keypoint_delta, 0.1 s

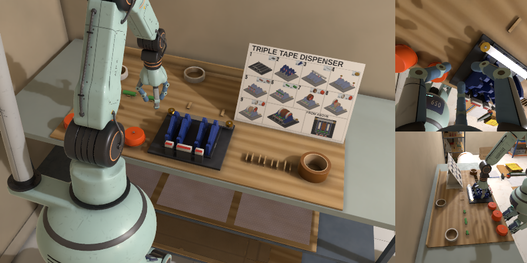R -126 895 1095, 0 100 0, 97 0 -26, 46, tips 0 -31 147, 27 15 147, -27 16 146. Base. Camera 1035, 2 69 72, 100 -3 0

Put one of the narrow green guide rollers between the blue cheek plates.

R496502518494500490506500509t500499500i500500500m500500500
